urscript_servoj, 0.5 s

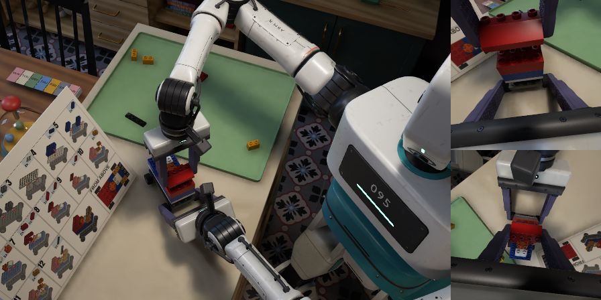R joints -48 109 54 119 -77 88 -45, 374 -337 139, 0 0 -100, 100 -2 0, 63. L joints 76 -12 -102 72 85 -28 -8, 372 -330 20, -1 -77 -64, -100 1 0, 89. Torso joints 351. Base. Camera 658 230 1110, -34 -48 -81, -85 52 5
servoj([-0.8301, 1.8946, 0.9409, 2.0834, -1.3439, 1.5330, -0.7893]) # right
rq_move(130) # right
servoj([1.3181, -0.2096, -1.7822, 1.2592, 1.4855, -0.4810, -0.1370]) # left
rq_move(77) # left
set_torso([0.351])
set_base([0.000, 0.000, 0.0000])

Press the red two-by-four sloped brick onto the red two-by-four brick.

servoj([-0.8189, 1.8997, 0.8555, 2.1004, -1.3746, 1.4650, -0.7889]) # right
rq_move(149) # right
rq_move(96) # left
